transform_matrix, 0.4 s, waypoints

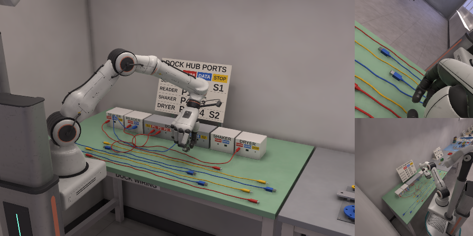R 440 -391 65, 0 0 -100, -99 13 0, 5, tips 24 48 155, 26 86 157, 9 61 105, -14 57 94, -31 55 85. Base. Camera -1096 -972 831, 87 36 -35, 38 -92 -1
matrix: -0.132 -0.991 -0.003 0.440 -0.991 0.132 -0.004 -0.391 0.004 0.002 -1.000 0.065; gripper: 0.005; thumb: 0.024 0.048 0.155; index: 0.026 0.086 0.157; middle: 0.009 0.061 0.105; ring: -0.014 0.057 0.094; little: -0.031 0.055 0.085
base: 0.000 0.000 0.000

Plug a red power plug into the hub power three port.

matrix: -0.132 -0.991 -0.003 0.440 -0.991 0.132 -0.006 -0.388 0.006 0.002 -1.000 0.066; thumb: 0.024 0.048 0.154; index: 0.026 0.085 0.157; middle: 0.008 0.061 0.105; ring: -0.014 0.056 0.093; little: -0.030 0.055 0.085
base: -0.002 -0.018 0.000
